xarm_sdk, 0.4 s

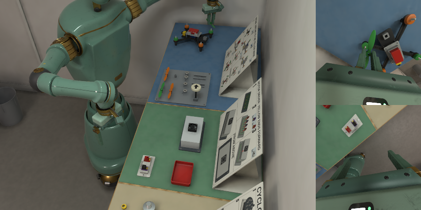R 539 -435 1067, 0 0 -100, 0 -100 0, 110. L 344 671 971, 0 -1 -100, -58 -81 1, 15. Base. Camera 1234 -983 2006, -46 56 -68, 80 60 -4
right.set_servo_cartesian([539.0, -434.6, 1066.7, -180.0, 0.0, 0.0])
right.set_gripper_position(850)
left.set_servo_cartesian([344.1, 671.0, 971.2, 179.3, -0.2, -35.7])
left.set_gripper_position(118)
base.move(0.0, 0.0, 0.0)

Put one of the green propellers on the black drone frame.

right.set_servo_cartesian([539.2, -434.8, 1066.5, -180.0, 0.0, 0.0])
left.set_servo_cartesian([342.6, 680.7, 944.7, 179.8, 0.1, -35.7])
left.set_gripper_position(73)
base.move(0.2, -0.1, 0.0)
